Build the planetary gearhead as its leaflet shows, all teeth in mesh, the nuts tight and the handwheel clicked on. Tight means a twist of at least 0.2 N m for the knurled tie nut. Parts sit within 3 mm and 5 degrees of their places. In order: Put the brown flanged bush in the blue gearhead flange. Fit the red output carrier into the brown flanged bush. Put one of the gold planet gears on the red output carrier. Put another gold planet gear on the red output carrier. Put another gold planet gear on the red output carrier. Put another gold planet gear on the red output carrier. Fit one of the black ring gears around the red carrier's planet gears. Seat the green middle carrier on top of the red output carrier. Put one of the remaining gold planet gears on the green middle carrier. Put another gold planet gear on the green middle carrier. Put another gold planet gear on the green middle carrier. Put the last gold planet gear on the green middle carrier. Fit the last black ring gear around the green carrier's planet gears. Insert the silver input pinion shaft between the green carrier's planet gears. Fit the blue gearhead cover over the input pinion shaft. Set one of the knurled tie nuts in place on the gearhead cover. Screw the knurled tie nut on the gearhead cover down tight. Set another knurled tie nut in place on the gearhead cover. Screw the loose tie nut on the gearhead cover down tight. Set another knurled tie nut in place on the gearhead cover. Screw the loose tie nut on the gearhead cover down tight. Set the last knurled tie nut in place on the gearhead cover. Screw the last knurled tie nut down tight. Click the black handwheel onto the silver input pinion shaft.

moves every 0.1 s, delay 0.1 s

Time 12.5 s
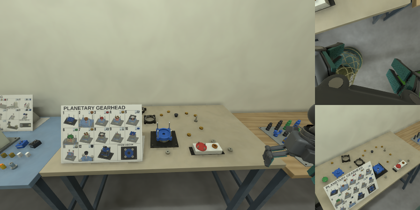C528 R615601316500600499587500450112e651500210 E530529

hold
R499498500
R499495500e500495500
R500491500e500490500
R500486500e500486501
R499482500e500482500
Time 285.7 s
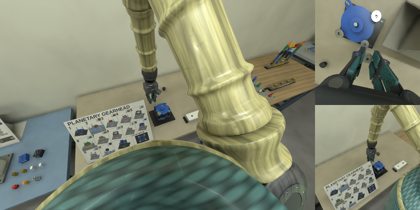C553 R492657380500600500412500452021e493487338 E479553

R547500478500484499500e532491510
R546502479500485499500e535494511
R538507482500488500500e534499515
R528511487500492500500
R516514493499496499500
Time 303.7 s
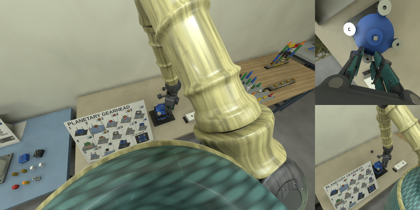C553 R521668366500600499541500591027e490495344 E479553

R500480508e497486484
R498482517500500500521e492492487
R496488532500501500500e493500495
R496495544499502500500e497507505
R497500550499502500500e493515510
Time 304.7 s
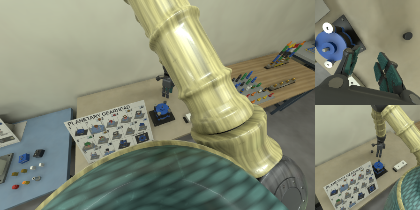C553 R518662401501600499547501588048e484503347 E479553

R496523546501502500500
R496522547501502500500
R495522546501502500500e502537522
R496522544501502501500
R497519540501502501500
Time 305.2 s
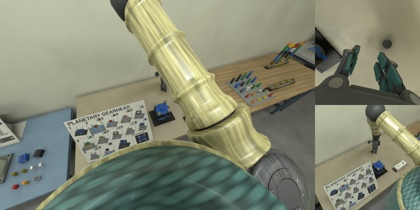C553 R516674427501600498550501587048e483523359 E479553

R497515532
R498510521502501500500
R498506512
hold
hold
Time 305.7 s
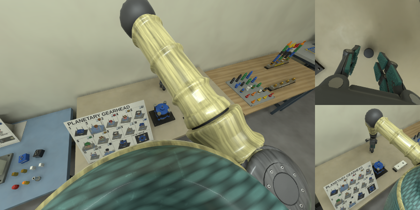C553 R515682442501600499552501586048e484537365 E479553

hold
hold
R500500500
hold
R501506499
R501512499
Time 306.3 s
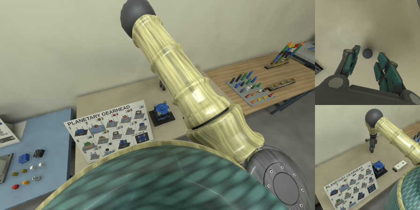C553 R515682442500600500552500586048e484537365 E479553

R501516499e505509506
R501516500
R500513500
R499508500
R499504500
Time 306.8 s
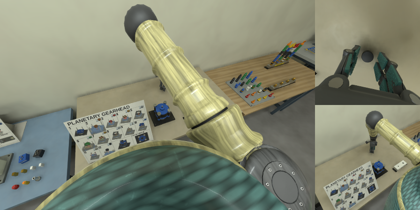C553 R515690442500600499552500586048e485542368 E479553

R500501499
hold
R500499500500500500460
R500499500500500500460
R500500500500500500460
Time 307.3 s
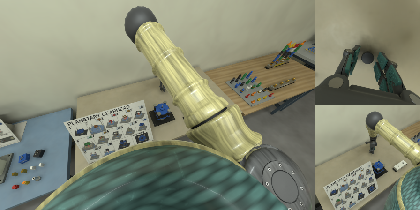C553 R515691442500600499552500586042e485543368 E479553

R500500500500500500490
R500500499500500500490
R499500499500500500490
hold
hold
R500500500
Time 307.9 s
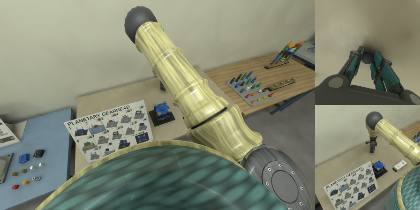C553 R515691442500600499552500586029e485543368 E479553

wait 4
R501500500
hold
hold
hold
R500492499
R500484497
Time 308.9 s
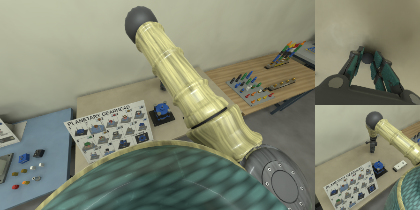C553 R515691442500600499552500586029e485543368 E479553

R498477489
R497474477e494470486
R496471467e494461481
R497472460
R497474457e499460479
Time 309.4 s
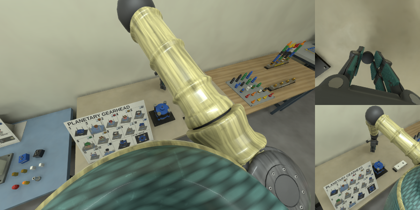C553 R514679433500600500552500586029e483529361 E479553

R496474457e507456480
R496474457e504460478
R497475456e500464476
R496475455e509461477
R495475456e511462476
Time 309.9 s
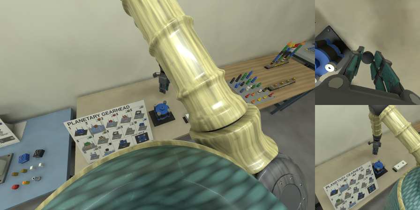C553 R512665409500600500552500586029e484506349 E479553

R496478457e505468475
R496482456e501473475
R495487454e502476477
R495492455e504480481
R497498462e506486489
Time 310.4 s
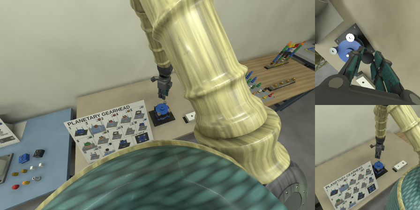C553 R510654385500600500552500586029e488488336 E479553

R498504471e508493497
R498509484e508500505
R499511493
R500507498
hold
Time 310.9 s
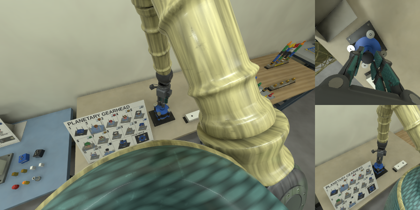C553 R509656372500600499552500586029e492485335 E479553

hold
hold
hold
R499501501
R499503501
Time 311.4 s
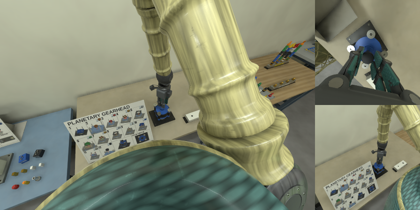C553 R509657371500600499552500586029e492485335 E479553

R499504500
R499504500
R499504500
R500505500
R500505500
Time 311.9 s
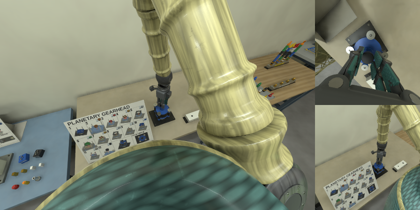C553 R508659372500600499551500586029e492487337 E479553

R500504500
R500503500
hold
hold
hold
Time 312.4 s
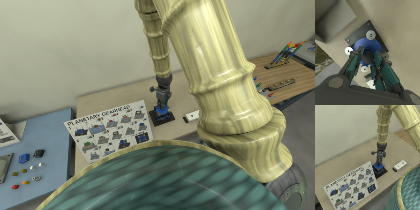C553 R508661372500600499551500586029e493488339 E479553

R500500500
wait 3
R499502499
R499504499
R500506500
R500508500
R500509500
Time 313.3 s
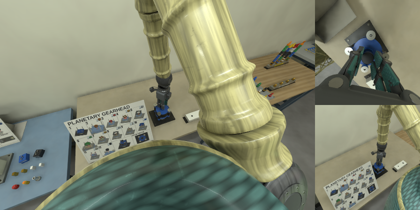C553 R508661372500600500551500586029e494488340 E479553

R500510500
hold
hold
R500505500
R500501500
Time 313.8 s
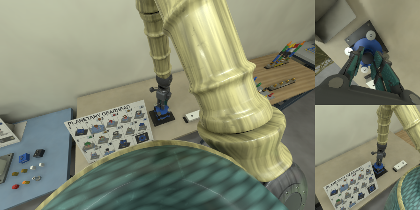C553 R508661372500600500551500586029e494488341 E479553

R500498500
R500496499
R500496499
hold
hold
R500498500
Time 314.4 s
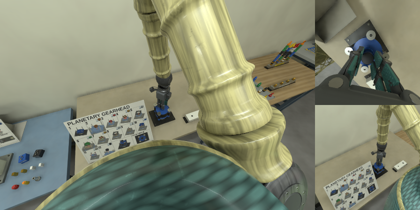C553 R508661371500600499552500586029e493488339 E479553

R500500500500500500521
hold
hold
hold
hold
Re510498504
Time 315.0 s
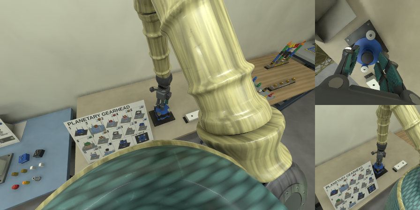C553 R508661372500600499552500586050e492488339 E479553

Re515497507
Re514497506
R500496500
R499487499
R499475498e493483477
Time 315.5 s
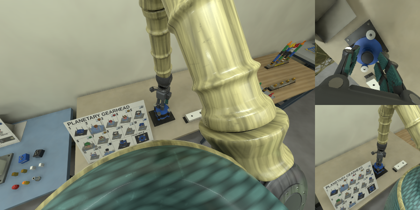C553 R508660372500600499552501586050e497487340 E479553

R499463496e489477464
R500457491e486473454
R500457482e494471452
R499462475e509469458
R499470472e515472464
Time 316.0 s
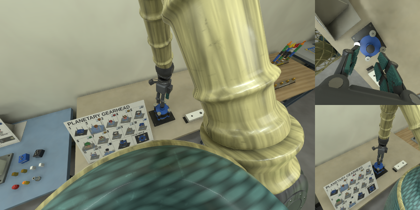C553 R508641368500600500552500586050e493473320 E479553

R500478476e510480471
R500486483
R499493491
hold
hold
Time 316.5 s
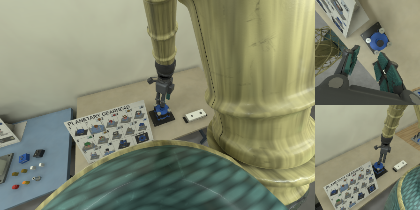C553 R508630357500600500552500586050e497464306 E479553

R500500500
hold
hold
hold
R499500500
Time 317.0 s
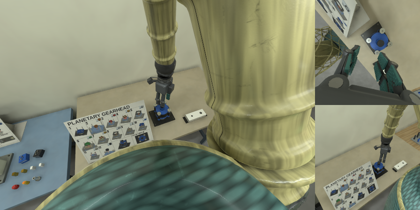C553 R508630357500600499552500586050e497464306 E479553

hold
hold
hold
R500499500
hold
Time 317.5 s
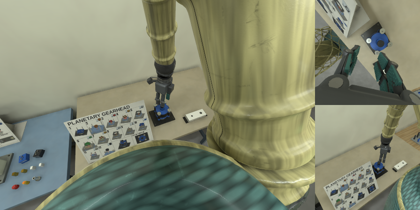C553 R508630357500600499552500586050e497464306 E479553

hold
hold
hold
hold
hold
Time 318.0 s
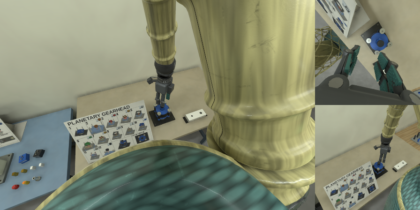C553 R508630357500600499552500586050e497464306 E479553

hold
hold
hold
hold
hold
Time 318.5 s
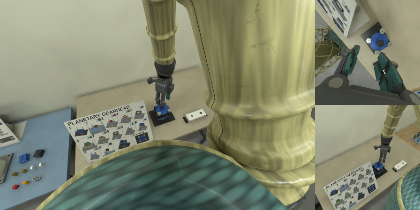C553 R508630357500600499552500586050e497464306 E479553

done
